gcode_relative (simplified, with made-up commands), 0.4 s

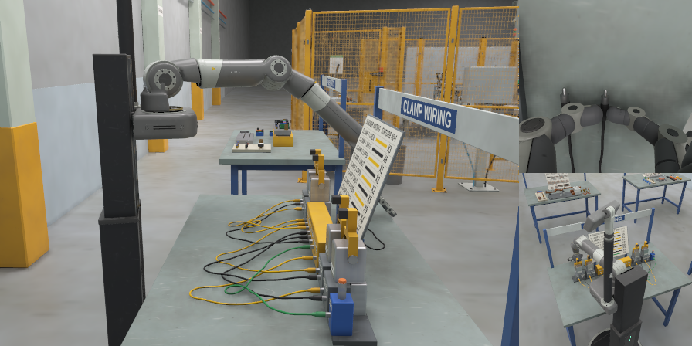R 752 -39 860, 0 0 -100, 99 -12 0, 4, tips 0 -16 159, 30 124 157, 0 12 161, -30 124 157. Base. Camera 60 -1640 1409, 19 96 -22, 98 -19 0

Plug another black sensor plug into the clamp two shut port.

G91 G1 X0.0 Y0.0 Z0.0 A0.0 B0.0 C0.0 S0.0
M100 (thumb) 0.0 4.6 -1.7
M100 (index) 0.0 -10.5 8.1
M100 (middle) 0.0 -5.5 -3.2
M100 (ring) 0.0 -11.7 9.5
